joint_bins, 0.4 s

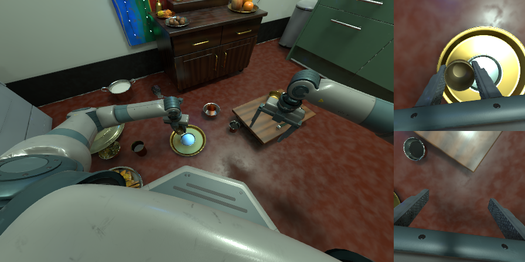R joints 76 42 -81 115 -99 94 -88, 539 -189 228, 0 1 -100, -34 -94 -1, 125. L joints 45 47 -68 115 49 -88 70, 532 255 62, 17 3 -98, 15 -99 0, 52. Torso joints 29. Camera 121 21 741, 53 16 -83, 29 -96 0

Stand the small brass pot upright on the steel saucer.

128 128 128 128 128 128 128 250 130 116 120 134 123 120 137 83 128
